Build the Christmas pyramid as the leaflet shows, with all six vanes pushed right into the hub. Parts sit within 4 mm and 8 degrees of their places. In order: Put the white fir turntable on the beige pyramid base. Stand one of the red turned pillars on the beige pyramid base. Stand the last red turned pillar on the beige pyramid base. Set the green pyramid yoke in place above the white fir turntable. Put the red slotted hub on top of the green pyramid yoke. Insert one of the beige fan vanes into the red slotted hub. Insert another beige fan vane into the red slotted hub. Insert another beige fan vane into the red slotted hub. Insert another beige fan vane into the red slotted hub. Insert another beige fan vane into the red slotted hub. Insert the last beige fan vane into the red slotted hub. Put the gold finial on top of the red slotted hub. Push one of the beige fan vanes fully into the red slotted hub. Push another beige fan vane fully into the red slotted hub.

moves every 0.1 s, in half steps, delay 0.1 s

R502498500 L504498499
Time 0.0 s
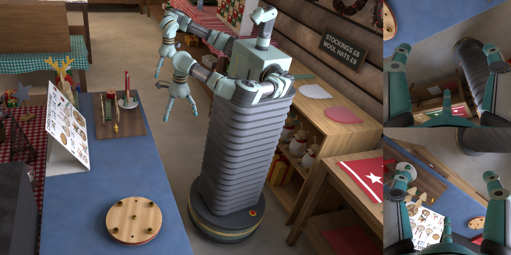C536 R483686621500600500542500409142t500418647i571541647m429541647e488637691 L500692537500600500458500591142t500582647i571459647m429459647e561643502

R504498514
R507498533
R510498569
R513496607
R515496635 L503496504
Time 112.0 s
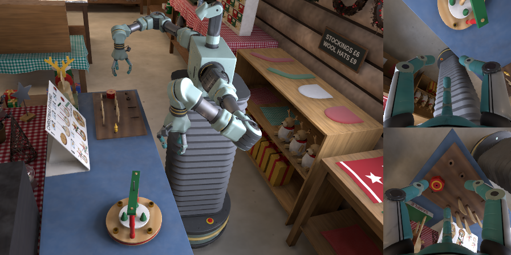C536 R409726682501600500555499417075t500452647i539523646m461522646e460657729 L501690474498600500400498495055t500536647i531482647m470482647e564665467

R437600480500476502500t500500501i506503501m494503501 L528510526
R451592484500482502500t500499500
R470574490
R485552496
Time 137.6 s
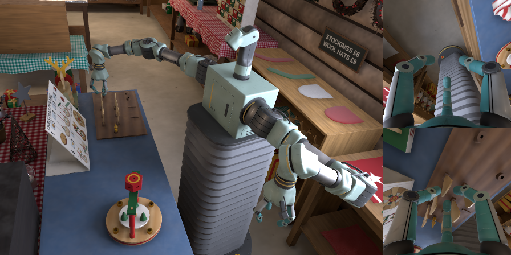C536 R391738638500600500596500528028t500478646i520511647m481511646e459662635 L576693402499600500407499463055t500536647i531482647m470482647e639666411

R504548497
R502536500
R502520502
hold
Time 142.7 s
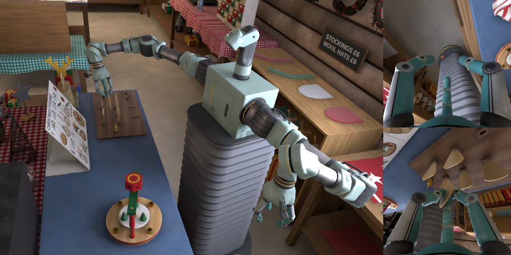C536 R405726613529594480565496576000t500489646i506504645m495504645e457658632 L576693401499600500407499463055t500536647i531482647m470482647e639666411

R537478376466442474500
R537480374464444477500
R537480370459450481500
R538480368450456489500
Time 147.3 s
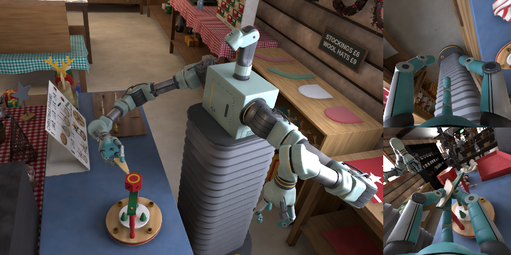C536 R449713470555498416460587471000t500489646i506504645m495504645e450703580 L577693401499600500407499463055t500536647i531482647m470482647e639666411

hold
hold
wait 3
R504498499
R505498495
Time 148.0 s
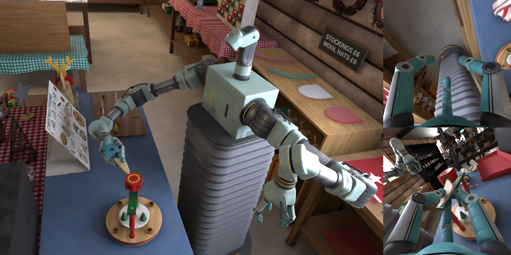C536 R450712469555498416460587471000t500489646i506504645m495504645e450703580 L577693401499600500407499463055t500536647i531482647m470482647e639666411

R509498493
R509498491
hold
hold
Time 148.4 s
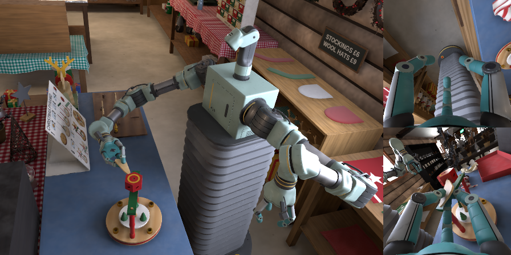C536 R451713468555498416460587471000t500489646i506504645m495504645e451703579 L577693401499600500407499463055t500536647i531482647m470482647e639666411

R502496502
hold
hold
hold
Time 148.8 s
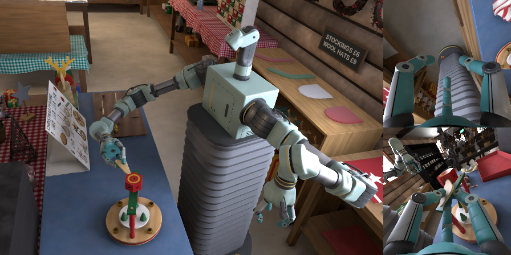C536 R451712467555498416460587471000t500489646i506504645m495504645e451703579 L577693401499600500407499463055t500536647i531482647m470482647e639666411

hold
R506498497
R509498493
R511498488
R511496488
R509496491
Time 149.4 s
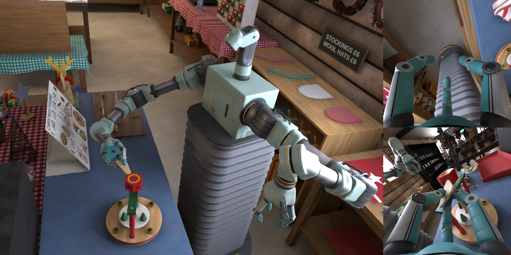C536 R452712466555498416460587471000t500489646i506504645m495504645e451704578 L577693401499600500407499463055t500536647i531482647m470482647e639666411

R507496493
R506498497
hold
hold
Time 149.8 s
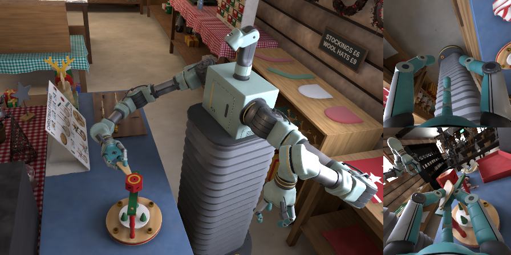C536 R453712464555498416460587471000t500489646i506504645m495504645e451704577 L577693401499600500407499463055t500536647i531482647m470482647e639666411

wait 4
Rt500508496i490494494m509494494
Rt500500501i499500500m501500500
Rt500498500i501501500m499501500
Rt500498500i502501500m498501500
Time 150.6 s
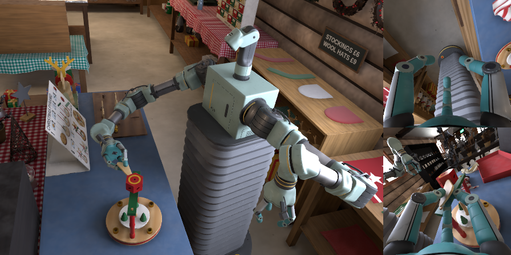C536 R453713464555498416460587471002t500487647i506504646m494504646e451704577 L577693401499600500407499463055t500536647i531482647m470482647e639666411

Rt500497499i503501499m497501499
Rt500493499i508504500m492504500
Rt500493499i508504500m491504500
Rt500496500i507504501m493504501
Rm496502501
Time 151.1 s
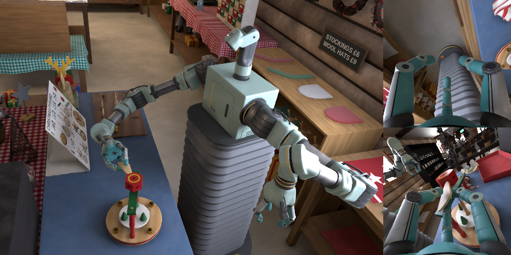C536 R453713464555498416460587471016t500481646i513508646m487508646e451704577 L577693401499600500407499463055t500536647i531482647m470482647e639666411

Rm498501501
R509498509502500502500
R520502515506498503500i501500500
R537504523510498503500
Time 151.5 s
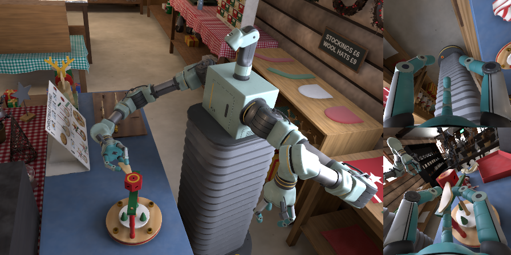C536 R453713464555498416460587471023t500480646i516510646m484510647e451704577 L577693401499600500407499463055t500536647i531482647m470482647e639666411

R556502525516498502500e489478536
R569498521522496497500
R577494514527496492500
R577494502530494486500
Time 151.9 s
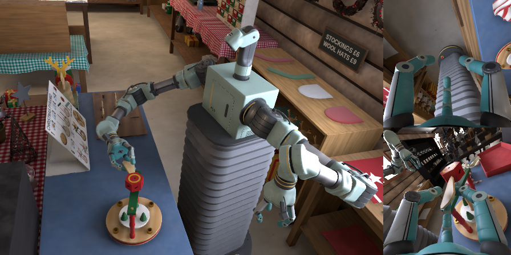C536 R460714467556505417459588477023t500480647i517510646m483510647e450702582 L577693401499600500407499463055t500536647i531482647m470482647e639666411

R578496491534492481500
R571496484535490477500
R562496481533490475500
R544494500527492478500
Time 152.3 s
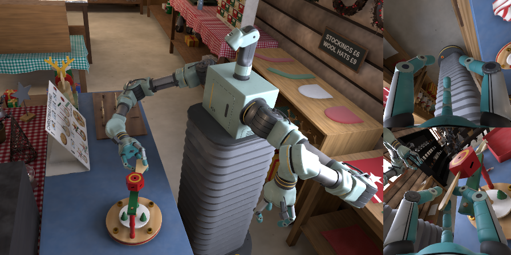C536 R472713466560513421468594492023t500480647i517510646m483510647e447696582 L577693401498600500407499463055t500536647i531482647m470482647e639666411

R525492535518494485500
R508490570
R498488591
R496488589500500498500
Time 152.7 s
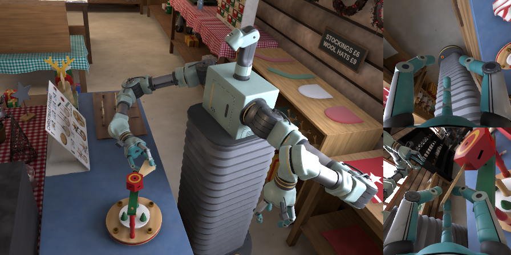C536 R477713468564517425478597503023t500480647i517510646m483510647e446692583 L577693401499600501407499463055t500536647i531482647m470482647e639666411

R496490571
R498492547
R499494524
R502496512
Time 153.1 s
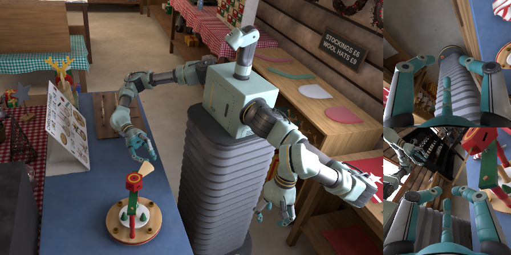C536 R477712480564516425478598503023t500480647i517510646m483510647e447691594 L577693402498600500407499463055t500536647i531482647m470482647e639666411

R501498506
hold
hold
hold
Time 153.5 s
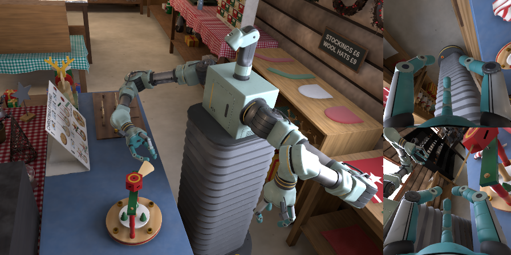C536 R477712481564516425478598503023t500480647i517510646m483510647e447691595 L577693401499600501407499463055t500536647i531482647m470482647e639666411

hold
hold
R497496521504500499500t500498500i502502500m497502500
R490496546508502499500e499476536
R477498584520508495500e502452570
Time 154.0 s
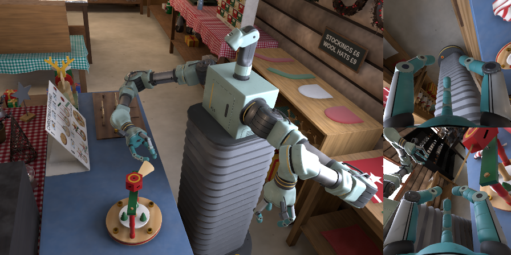C536 R476712482564517425479598504025t500479647i518510646m482510647e447691595 L577693401499600500407499463055t500536647i531482647m470482647e639666411

R465500614531512492500e507434598
R454502634543516488500i501500500e515422611
R449504640551518487500e523422610
R447506641557520486500e528422601
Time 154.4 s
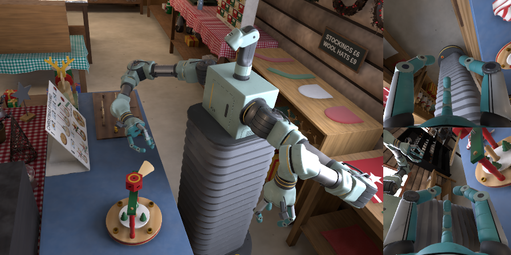C536 R471712499560526425484596521029t500478647i519511646m481512647e448682609 L577693401499600500407499463055t500536647i531482647m470482647e639666411

R444508639559520486500e533426594
R444508637558522484500e536432584
R444510637556524484500e539442575
R442508639557526486500
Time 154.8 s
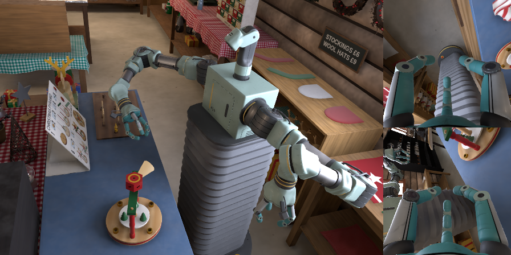C536 R462714521555544429496586550029t500478647i520511646m480512647e453671625 L577693401498600500407499463055t500536647i531482647m470482647e639666411

R442510639555528488500
R442508639555530488500
R442510637553532489500
R444510637553534491500
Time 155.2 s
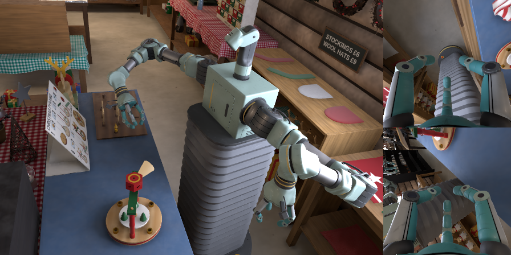C536 R453717542548560436511568573029t500478647i520511646m480512647e461663636 L576693401499600500407499463055t500536647i531482647m470482647e639666411

R442510637553536493500
R444510637552538495500
R442510637550540495500
R444510637548542497500
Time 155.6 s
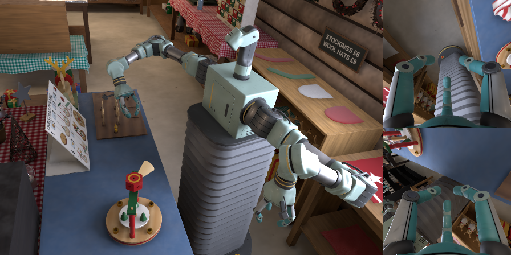C536 R444719564539575447530545584029t500478647i520511646m480512647e468661645 L576693401499600500407499463055t500536647i531482647m470482647e639666411

R444510637548544497500
R442510637546544500500
R442510637545546502500
R442510635543548504500
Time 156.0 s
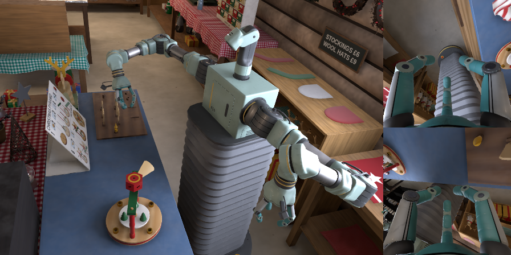C536 R435721586530586459551523583029t500478647i520511646m480512647e474661650 L576693402499600500407499463055t500536647i531482647m470482647e639666411

R442510635541548506500
R444510635539550507500
R444510635538550509500
R446512635536550511500
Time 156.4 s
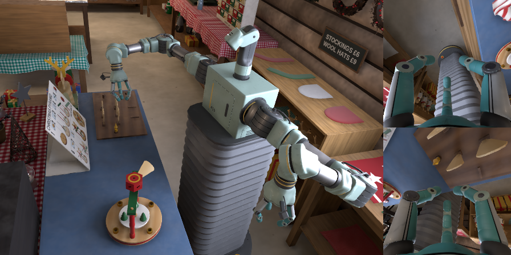C536 R426723607518594472571507570029t500478647i520511646m480512647e478661653 L576693402499600500407499463055t500536647i531482647m470482647e639666411

R446514633534550512500
R447518626534548513500
R450522618532546512500
R456530607530542512500
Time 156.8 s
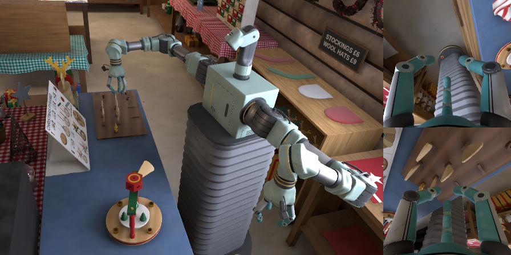C536 R417726628507599486587501549029t500478647i520511646m480512647e480662655 L576693402499600500407499463055t500536647i531482647m470482647e639666411

R462536592526536511500
R473540566517526508500
R484536543511516505500
R493526521506508503500
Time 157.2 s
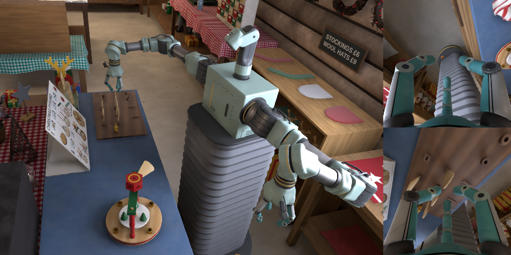C536 R411732643501600498595500532029t500478647i520511646m480512647e479663654 L576692402499600500407499463055t500536647i531482647m470482647e639666411

hold
hold
hold
hold
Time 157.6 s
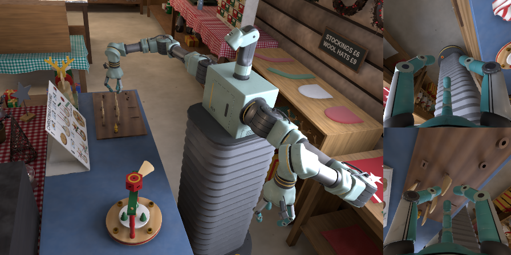C536 R410735644500600500595500530029t500478647i520511646m480512647e478663654 L576692402499600500407499463055t500536647i531482647m470482647e639666411

hold
hold
hold
hold
R504496497
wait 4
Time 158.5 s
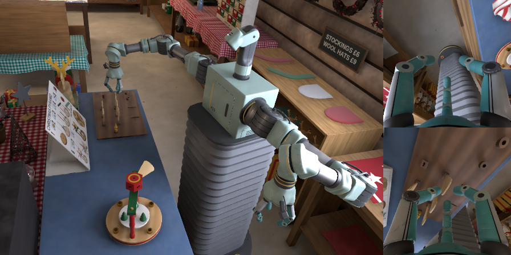C536 R410735644500600500595500530029t500478647i520511646m480512647e479663654 L576693402499600500407499463055t500536647i531482647m470482647e639666411

R504514497498502500500
R503532495
R503548495
R504554497500502500500
R502548498
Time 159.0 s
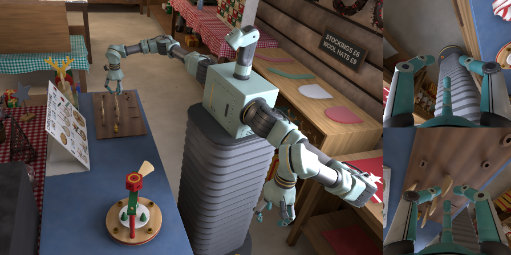C536 R410739643500600500596500529029t500478647i520511646m480512647e478663653 L576693402499600500407499463055t500536647i531482647m470482647e639666411

R502536500
R502520500
hold
hold
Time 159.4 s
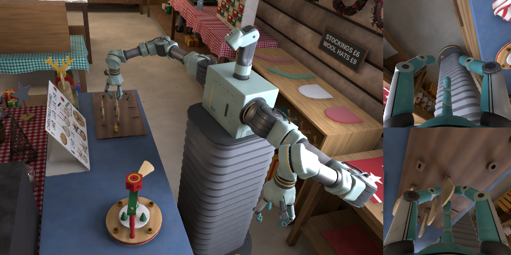C536 R410746643500600500596500528029t500478647i520511646m480512647e477665652 L576693402499600500407499463055t500536647i531482647m470482647e639666411

hold
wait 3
Rt500505500i496498500m504497500
hold
Rt500505500i496498500m504497500
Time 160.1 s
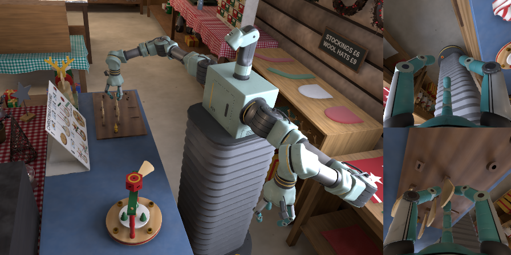C536 R410746643500600500596500528027t500479647i519511646m481511647e477665652 L576693402499600500407499463055t500536647i531482647m470482647e639666411

Rt500505500i496497500m505497500
Rt500505500i496497500m505497500
Rt500505500i496497500m505497500
Rt500505500i495498500m505497500
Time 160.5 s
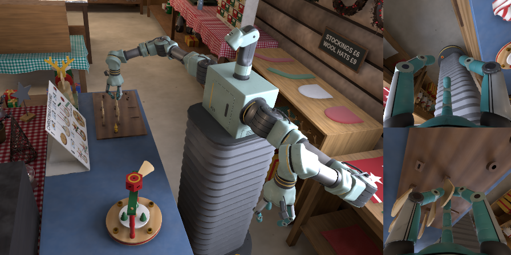C536 R410746643500600500596500528014t500486647i514508647m487508647e477665652 L576693402499600500407499463055t500536647i531482647m470482647e639666411

Rt500505500i495498500m505497500
Rt500500499i495497500m501500500
Rt500499499i495496499
Ri495496499
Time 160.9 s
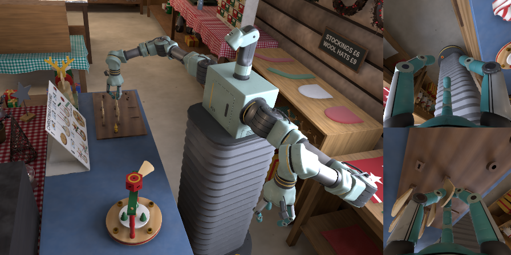C536 R410746643500600500596500528007t500489647i510507647m490506648e477665652 L576693402499600500407499463055t500536647i531482647m470482647e639666411

Rt500504499i497497498m505496498
Rt500511495i491494493m513492492
Rt500517491i485490488m519488487
Rt500517490i483489487m518488487
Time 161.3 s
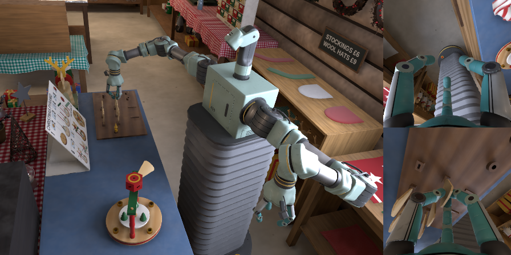C536 R410746643500600500596500528002t500488647i506504646m493505646e477665652 L576692402499600500407499463055t500536647i531482647m470482647e639666411

Rm518488487
R502496500t500516491
R502486500
R502476500
R502460500i482489487
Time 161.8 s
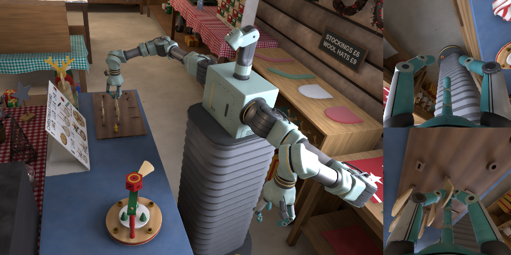C536 R410745643500600500596500528000t500490646i506504645m495504645e477665652 L576693402499600500407499463055t500536647i531482647m470482647e639666411

R504452499
R504450499
R502454500
R502468500
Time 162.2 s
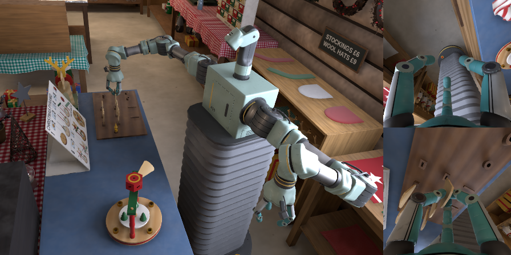C536 R410739643500600500596500528000t500490646i506504645m495504645e478664653 L576692402499600500407499463055t500536647i531482647m470482647e639666411

hold
hold
hold
hold
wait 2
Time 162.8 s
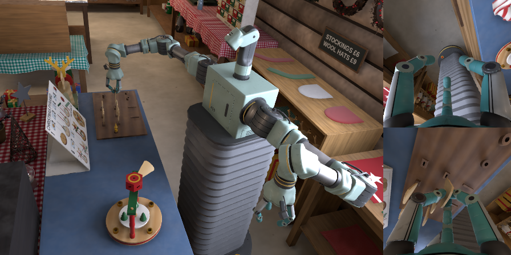C536 R410736643500600500596500528000t500490646i506504645m495504645e479663654 L576692402499600500407499463055t500536647i531482647m470482647e639666411

R499482492498496498500
R493466479494490497500
R481458446485476494500
R474460415477462491500
R478468386468452490500
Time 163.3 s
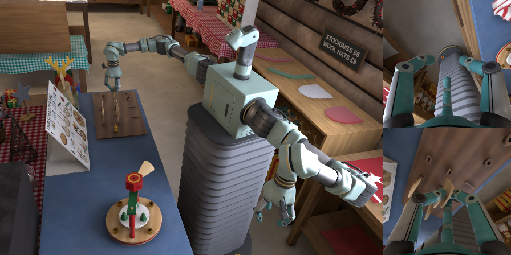C536 R409732639502600495594500535000t500490646i506504645m495504645e477663653 L576692402499600500407499463055t500536647i531482647m470482647e639666411

R492474370461446495500
R510478363458446500500
R526480363454446504500
R534480364452446507500
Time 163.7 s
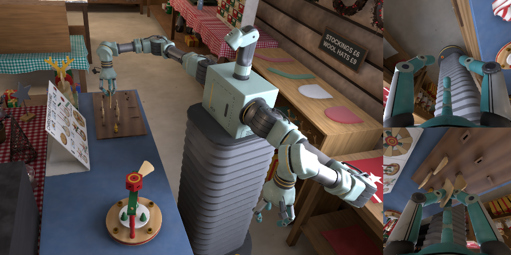C536 R407728619508597477580507559000t500490646i506504645m495504645e471662647 L576693401499600500407499463055t500536647i531482647m470482647e639666411

R540480363450446507500
R542480363451448509500e489504491
R542482363451448509500e486502488
R544480363451450509500
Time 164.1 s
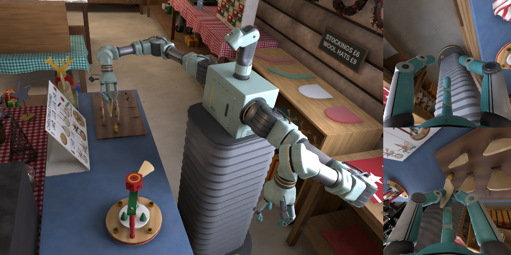C536 R412725596514589457560527575000t500490646i506504645m495504645e470663646 L577693402499600500407499463055t500536647i531482647m470482647e639666411

R546482363449450509500
R548480362449450511500
R548482362449452511500
R546482363449454513500
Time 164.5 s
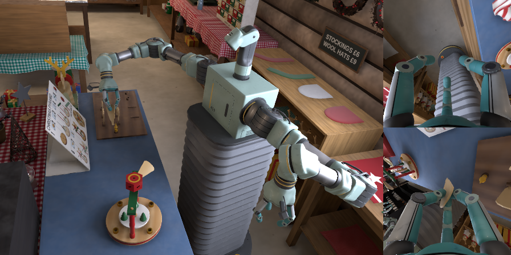C536 R419722574524576440536550578000t500490646i506504645m495504645e467664643 L576693401499600500407499463055t500536647i531482647m470482647e639666411

R544482361447454513500
R544484361447456513500
R542484361446458516500
R541484359446460518500e454538428
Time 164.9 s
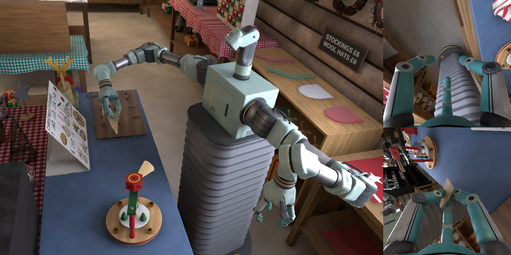C536 R426720552536560429513573568000t500490646i506504645m495504645e461668636 L576693401499600500407499463055t500536647i531482647m470482647e639666411

R539484359444462520500e455542421
R537484358444466520500e458546417
R535486358442468522500e464556412
R533488358440474522500e467564406
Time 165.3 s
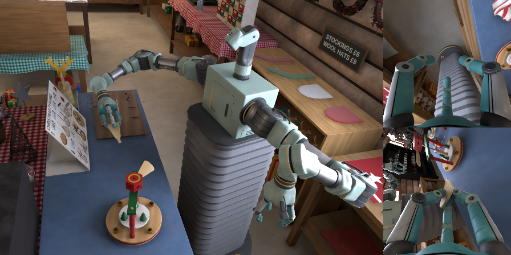C536 R432717529546542422493589544000t500490646i506504645m495504645e454674625 L576693401499600500407499463055t500536647i531482647m470482647e639666411

R531488358439476525500
R529490361439482525500
R530490363441486524500
R530492369444488522500
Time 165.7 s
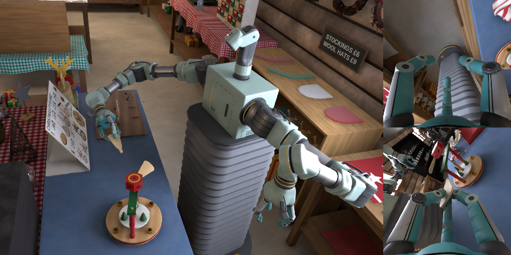C536 R436715507553523418476596512000t500490646i506504645m495504645e449684610 L576693401499600500407499463055t500536647i531482647m470482647e639666411

R533490374450490519500
R535492384456492516500
R537492390463494513500
R541492402471496510500e503534407
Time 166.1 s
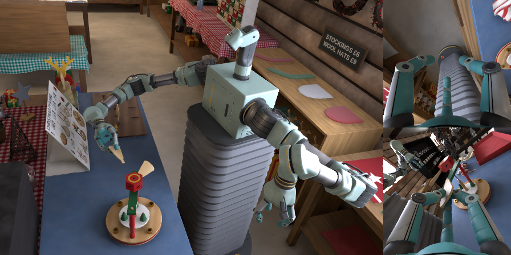C536 R441714487556506417466593484000t500490646i506504645m495504645e448695594 L577693401499600500407499463055t500536647i531482647m470482647e639666411

R542494411479496509500
R539494430487498506500
R529496450
R520496471
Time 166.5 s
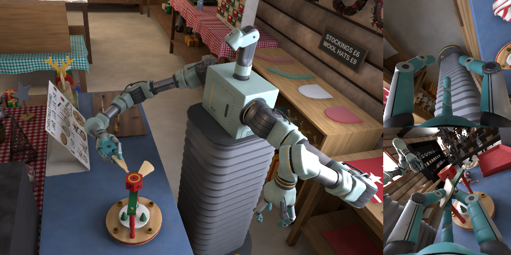C536 R447713473558500418463589473000t500490646i506504645m495504645e449700581 L577693401499600500407499463055t500536647i531482647m470482647e639666411

hold
hold
hold
hold
hold
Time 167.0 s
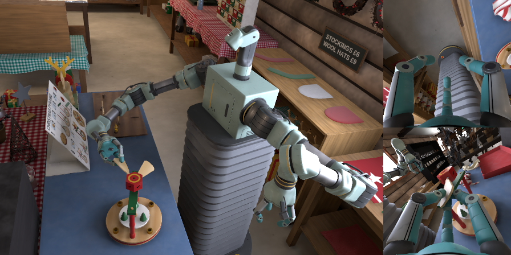C536 R449713470558499418463589473000t500490646i506504645m495504645e449701578 L577693401499600500407499463055t500536647i531482647m470482647e639666411

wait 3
R499498506
hold
hold
R501496506
hold
